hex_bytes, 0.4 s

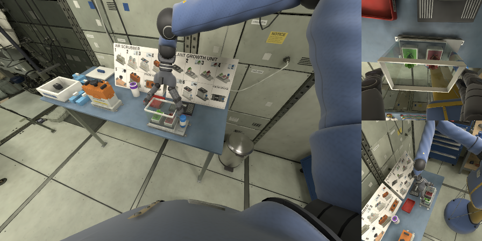R -94 439 455, -14 91 -40, 94 0 -33, 152, tips 0 -100 173, 15 98 174, -15 96 175. Camera 576, 0 77 64, 100 0 0

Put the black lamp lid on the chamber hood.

85683962C7EE86E7E00008007EF7F48008127EA8008257E8
